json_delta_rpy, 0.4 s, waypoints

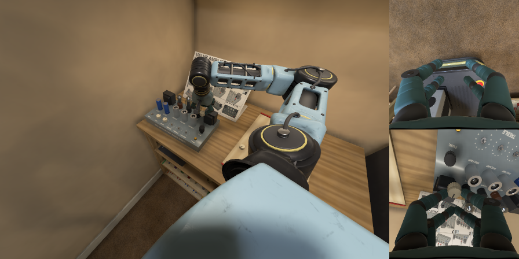R 389 -427 995, 14 -31 -94, 91 42 0, 18, tips 18 -16 130, 19 18 131, -19 6 127, -19 -4 127. L 51 316 418, -10 0 -99, 98 -17 -10, 40, tips 19 28 131, 19 -28 131, -19 -28 131, -19 27 131. Base. Head -47 50. Camera 103 -57 1399, 44 -47 -77, -73 -68 0

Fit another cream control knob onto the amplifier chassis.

{"right": {"position": {"x": 121.3, "y": 88.9, "z": -35.9}, "rotation": {"roll": 0.3, "pitch": -0.3, "yaw": 2.6}, "grip": 0.03, "thumb": {"thumb_x": 0.1, "thumb_y": 19.0, "thumb_z": -8.0}, "index": {"index_x": 0.0, "index_y": -32.8, "index_z": -17.9}, "middle": {"middle_x": 0.0, "middle_y": -20.8, "middle_z": -12.9}, "ring": {"ring_x": 0.0, "ring_y": 20.6, "ring_z": -12.7}}, "left": {"position": {"x": 0.2, "y": 0.2, "z": -0.2}, "thumb": {"thumb_x": 0.0, "thumb_y": 0.1, "thumb_z": 0.0}, "index": {"index_x": 0.0, "index_y": 0.4, "index_z": 0.3}, "middle": {"middle_x": 0.0, "middle_y": -0.5, "middle_z": 0.3}, "ring": {"ring_x": 0.0, "ring_y": 0.6, "ring_z": 0.2}}}
